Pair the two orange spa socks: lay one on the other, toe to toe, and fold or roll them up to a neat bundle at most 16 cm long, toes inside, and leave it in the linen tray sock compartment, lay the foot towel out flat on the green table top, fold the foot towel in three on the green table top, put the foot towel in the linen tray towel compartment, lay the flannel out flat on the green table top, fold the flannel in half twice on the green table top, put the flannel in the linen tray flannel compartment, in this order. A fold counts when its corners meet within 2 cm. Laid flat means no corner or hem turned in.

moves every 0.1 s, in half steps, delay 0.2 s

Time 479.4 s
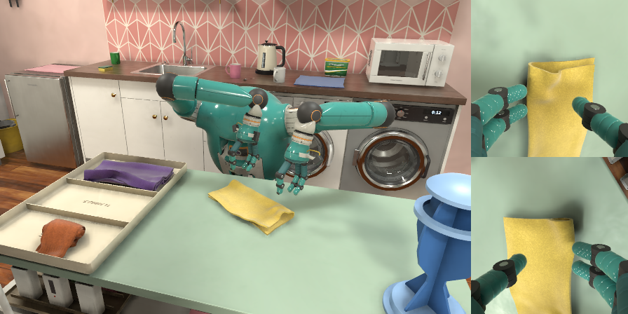C524 R505626516479596482572528563049t500467646i512532647m488532647e443564538 L540626475478596482427472437048t500533646i512468646m488468647e618581519

R489494490 L488496492
hold
hold
hold
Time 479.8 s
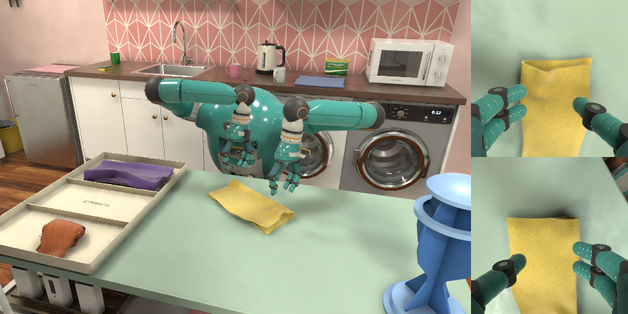C524 R501623512489599490575515565049t500466646i512532647m488533647e435566538 L535623472488599491425485435049t500534646i512468646m488468647e608579511

R497500496500496500500t500498500i500502500m500502500 L501498503500496500500t500502500i500497500m500497500
R495500493502492501500t500496500i500504500m500504500 L502498505500492500500t500504500i500496500m500496500
R493500488503488499500 L503498508503490499500
R490500484503486499500t500497500i500504500m500503500 L502500510503486499500t500504500i500496500m500496500
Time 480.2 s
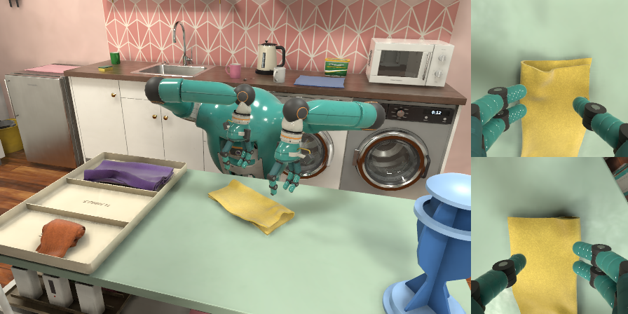C524 R501623512489599490574515566050t500466646i512533647m488533647e435566538 L536623472488599490426485435050t500534646i512467646m488467647e608579511

R488500479502482501500t500497500i500503500m500503500 L501500512503482499500
R489500477502478501500t500496500i500504500m500504500 L502500514503478499500t500504500i500496500m500496500
R490498475503476499500 L503500517503474499500
R490498471503472499500 L502500519503472499500
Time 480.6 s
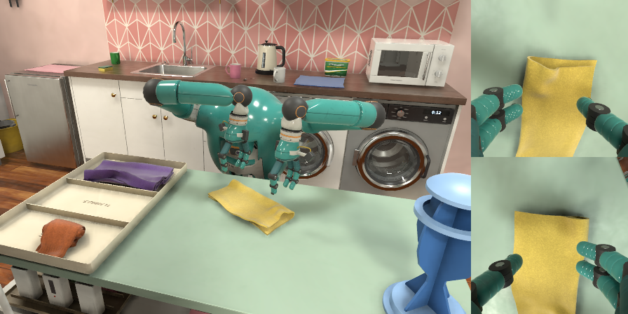C524 R499623508490599491566514574058t500462646i512537647m488537647e434568537 L536623474490599491433486427058t500538646i512463646m488463647e608579511

R487500467503470499500 L500498522504470500500
R488502465504468500500 L498498523504468500500i500499500m500499500
R490500466504468500500 L493498523504468500500
R495500469504468500500 L491500522504468500500e495488502
